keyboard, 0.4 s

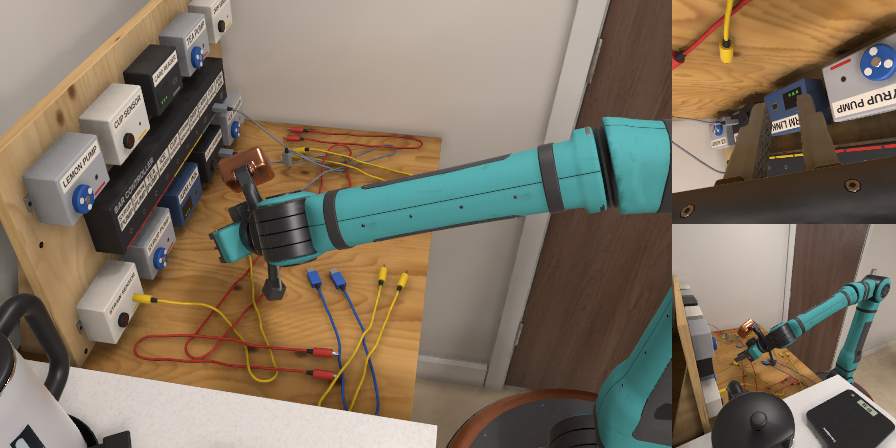R -172 650 742, -50 60 63, -79 -1 -62, 22. Camera 738, -1 65 76, 100 1 0

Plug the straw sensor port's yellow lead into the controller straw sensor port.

> d13 f21 w29 e10
